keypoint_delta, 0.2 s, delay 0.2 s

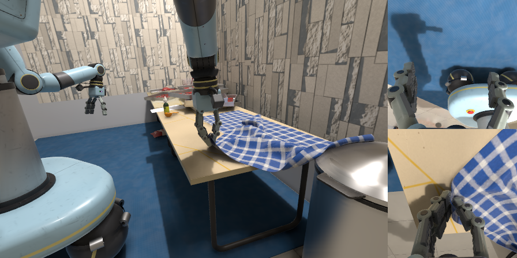R 31 214 516, 3 100 2, 97 -3 25, 3. L -531 222 1000, -11 97 -21, 88 0 -48, 104. Camera 582, -2 32 95, 100 7 0

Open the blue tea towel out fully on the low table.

R496496497504500486495501485 L500500500
